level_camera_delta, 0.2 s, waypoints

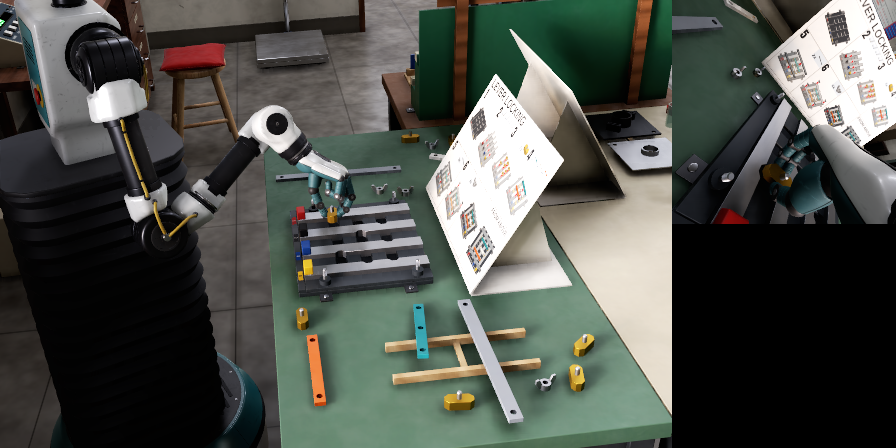R -51 826 1449, 3 97 -23, 99 -1 11, 15, tips 16 31 124, 24 62 125, 7 60 125, -10 43 56, -22 42 51. Base. Camera 877, -3 51 86, 100 5 0

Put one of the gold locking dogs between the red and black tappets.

R502501500497491499485t502516495i499493498m499492497r500499500l500500500 B500500500
